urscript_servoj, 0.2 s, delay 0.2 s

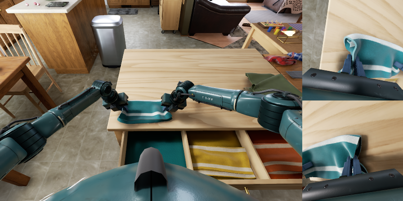R joints 65 20 -96 59 -101 43 44, 583 -76 826, 26 30 -92, 1 -95 -30, 5. L joints 47 22 -56 59 59 -63 28, 581 139 824, 21 -29 -93, 1 -95 30, 10. Torso joints 495. Base. Head 0 48. Camera 108 0 1421, 67 0 -74, 0 -100 0
servoj([1.1354, 0.3406, -1.6707, 1.0374, -1.7706, 0.7585, 0.7690]) # right
rq_move(244) # right
servoj([0.8199, 0.3787, -0.9794, 1.0365, 1.0342, -1.0918, 0.4887]) # left
rq_move(231) # left
set_torso([0.495])
set_base([0.000, 0.000, 0.0000])
set_head([0.0007, 0.8372])

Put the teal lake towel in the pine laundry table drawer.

servoj([1.1904, 0.3521, -1.6854, 1.0966, -1.7900, 0.8393, 0.8215]) # right
rq_move(255) # right
servoj([0.8591, 0.3883, -0.9938, 1.0921, 1.0091, -1.1862, 0.5468]) # left
rq_move(243) # left
set_base([0.000, 0.000, 0.0003])
set_head([0.0019, 0.8365])
